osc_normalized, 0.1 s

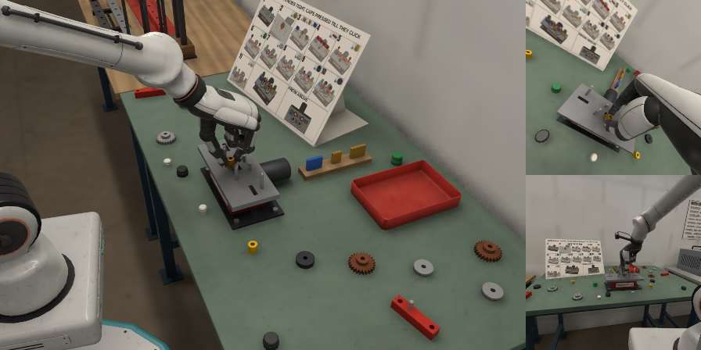R 481 169 107, 0 0 -100, 98 18 0, 3, tips 22 49 176, 23 82 177, 10 64 89, -14 61 80, -31 59 73. Base. Camera 358 -676 755, 17 75 -64, 98 -22 0

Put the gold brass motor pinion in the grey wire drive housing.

[0.001, -0.001, -0.010, 0.000, 0.000, 0.000, 1.00, 0.000, 0.000, 0.000, 0.000, 0.000, 0.000, 0.000, 0.000, 0.000, 0.000, 0.000, 0.000, 0.000, 0.000, 0.000, 0.000, 0.000, 0.000]
